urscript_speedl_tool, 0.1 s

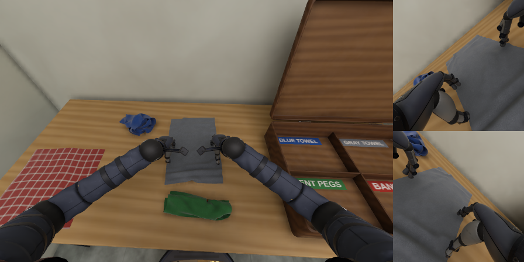R 87 622 396, -2 100 3, -13 -3 99, 86, tips 15 -4 124, 23 96 127, 6 99 125, -10 40 66, -21 39 60. L -119 622 388, 2 100 2, -7 3 -100, 65, tips 15 -7 125, 24 -88 125, 7 -86 125, -10 -40 66, -22 -39 60. Base. Head 0 50. Camera 671, 0 77 64, 100 0 0

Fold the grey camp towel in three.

speedl(in_tool([0.011, -0.002, 0.062, 0.00, 0.00, 0.00]), a=5) # right
rq_move(62) # right
set_thumb([0.000, 0.000, 0.000]) # right
set_index([0.000, 0.000, 0.000]) # right
set_middle([0.000, -0.055, 0.000]) # right
set_ring([0.000, 0.000, 0.000]) # right
set_little([0.000, 0.000, 0.000]) # right
speedl(in_tool([0.009, -0.006, 0.066, -0.04, 0.09, -0.02]), a=5) # left
rq_move(101) # left
set_thumb([0.001, 0.020, 0.001]) # left
set_index([0.000, 0.027, 0.000]) # left
set_middle([0.000, 0.040, 0.000]) # left
set_ring([0.000, 0.000, 0.000]) # left
set_little([0.000, 0.000, 0.000]) # left
set_base([0.000, 0.000, 0.00])
set_head([0.00, 0.00])
